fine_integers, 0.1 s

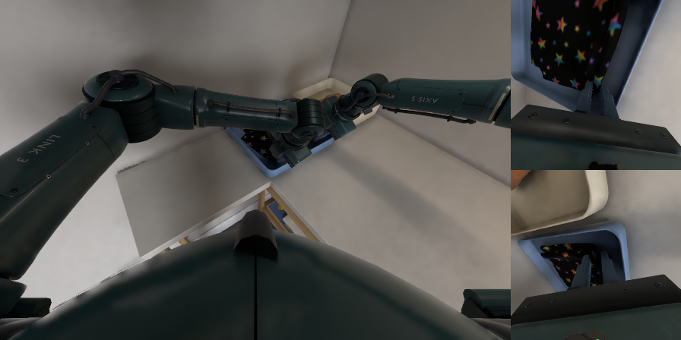R 584 -192 832, 32 32 -89, -76 -48 -44, 20. L 490 -67 831, 39 15 -91, -73 -55 -41, 15. Base. Head 0 52. Camera 105 0 1248, 62 0 -78, 0 -100 0
58403,-19208,83218,-23689,12762,-1862,1952,48992,-6725,83120,-24838,12729,-4101,1476,0,0,0,7,8996

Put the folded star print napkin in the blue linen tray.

58201,-19462,83938,-23686,12756,-1864,2010,48720,-6783,83853,-24836,12721,-4099,1475,-2,4,-1,33,8978
